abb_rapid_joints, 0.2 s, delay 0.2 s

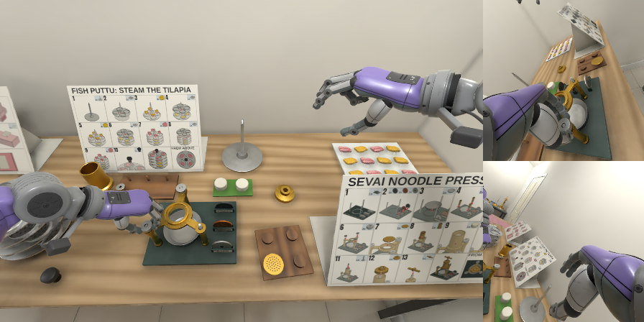R joints 33 59 -10 119 90 -52 -18, 449 -183 362, 32 38 -87, 56 66 50, 60, tips 15 10 124, 24 85 125, 7 85 125, -10 40 66. L joints 43 77 -62 119 80 -36 -25, 333 232 124, 0 1 -100, -52 86 1, 19, tips 16 -30 124, 24 -64 125, 6 -64 125, -10 -42 57. Torso joints 526. Base. Head 0 48. Camera 99 0 620, 67 0 -74, 0 -100 0
T_ROB_R: MoveAbsJ [33.1,59.4,-9.6,119.4,90.2,-51.6,-18.4], vmax, fine, tool0;
T_ROB_R: g_MoveTo 59.9;
T_ROB_R: Set_thumb [15.1,9.7,124.4];
T_ROB_R: Set_index [23.9,84.6,125.5];
T_ROB_R: Set_middle [6.5,84.6,125.4];
T_ROB_R: Set_ring [-10.0,40.0,66.0];
T_ROB_L: MoveAbsJ [42.8,77.1,-62.3,119.2,80.0,-36.3,-25.0], vmax, fine, tool0;
T_ROB_L: g_MoveTo 19.2;
T_ROB_L: Set_thumb [15.9,-29.7,123.9];
T_ROB_L: Set_index [23.9,-63.6,125.1];
T_ROB_L: Set_middle [6.3,-64.4,125.0];
T_ROB_L: Set_ring [-10.1,-42.2,56.6];
Set_torso [525.7];
Set_base [0.0,0.0,0.0];
Set_head [0.0,48.0];

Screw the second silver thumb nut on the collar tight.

T_ROB_R: MoveAbsJ [33.0,59.4,-9.6,119.3,90.3,-51.6,-18.6], vmax, fine, tool0;
T_ROB_R: g_MoveTo 59.5;
T_ROB_R: Set_index [23.9,84.8,125.5];
T_ROB_R: Set_ring [-10.0,40.3,65.7];
T_ROB_L: MoveAbsJ [51.2,64.9,-60.9,102.7,104.2,-67.6,-79.5], vmax, fine, tool0;
T_ROB_L: g_MoveTo 4.5;
T_ROB_L: Set_thumb [14.8,-51.4,115.9];
T_ROB_L: Set_index [22.3,-54.9,122.1];
T_ROB_L: Set_middle [5.8,-53.6,120.9];
T_ROB_L: Set_ring [-10.0,-42.4,56.2];
Set_base [0.1,0.0,0.0];
